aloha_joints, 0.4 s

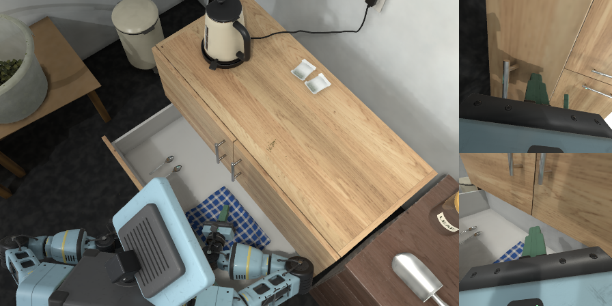R joints 100 54 -94 141 -25 -97 -104, 547 -227 240, 96 -14 -26, -5 -95 32, 0. L joints 85 53 -88 130 -20 -37 -19, 488 71 135, 64 -65 -42, 29 -30 91, 0. Torso joints 54. Camera 121 -319 1767, 39 7 -92, 12 -99 -2
[1.485, 0.919, -1.530, 2.264, -0.348, -0.645, -0.332, 0.00, 1.742, 0.936, -1.642, 2.456, -0.435, -1.685, -1.807, 0.00, 0.054]

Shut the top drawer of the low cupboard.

[1.521, 0.862, -1.532, 2.220, -0.299, -0.656, -0.353, 0.00, 1.742, 0.936, -1.643, 2.455, -0.434, -1.684, -1.806, 0.00, 0.054]
